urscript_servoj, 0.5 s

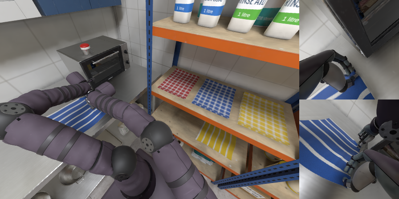R joints -71 78 22 49 -26 39 -1, 220 574 404, 0 0 -100, -3 100 0, 14, tips 15 28 139, 24 58 140, 6 56 140, -9 32 70, -22 32 62. L joints -43 -34 -93 112 -99 45 83, 227 788 403, 0 1 -100, -11 -99 -1, 8, tips 16 -33 137, 23 -56 138, 6 -56 138, -9 -33 63, -22 -33 57. Torso joints 466. Camera 35 49 1000, 55 39 -73, 58 -82 0
servoj([-1.2390, 1.3691, 0.3864, 0.8610, -0.4487, 0.6785, -0.0165]) # right
rq_move(224) # right
set_thumb([0.015, 0.028, 0.139]) # right
set_index([0.024, 0.058, 0.140]) # right
set_middle([0.006, 0.056, 0.140]) # right
set_ring([-0.009, 0.032, 0.070]) # right
set_little([-0.022, 0.032, 0.062]) # right
servoj([-0.7475, -0.5883, -1.6237, 1.9527, -1.7320, 0.7815, 1.4523]) # left
rq_move(236) # left
set_thumb([0.016, -0.033, 0.137]) # left
set_index([0.023, -0.056, 0.138]) # left
set_middle([0.006, -0.056, 0.138]) # left
set_ring([-0.009, -0.033, 0.063]) # left
set_little([-0.022, -0.033, 0.057]) # left
set_torso([0.466])

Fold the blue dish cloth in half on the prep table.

servoj([-1.2456, 1.4106, 0.4021, 0.7973, -0.4593, 0.7036, -0.0266]) # right
rq_move(255) # right
set_thumb([0.016, 0.041, 0.136]) # right
set_index([0.022, 0.050, 0.138]) # right
set_middle([0.006, 0.049, 0.138]) # right
set_ring([-0.009, 0.033, 0.062]) # right
set_little([-0.022, 0.034, 0.056]) # right
servoj([-0.7265, -0.5832, -1.6151, 1.9830, -1.7510, 0.7760, 1.4794]) # left
rq_move(255) # left
set_thumb([0.016, -0.038, 0.137]) # left
set_index([0.023, -0.052, 0.139]) # left
set_middle([0.006, -0.052, 0.138]) # left
set_ring([-0.009, -0.035, 0.059]) # left
set_little([-0.023, -0.034, 0.052]) # left
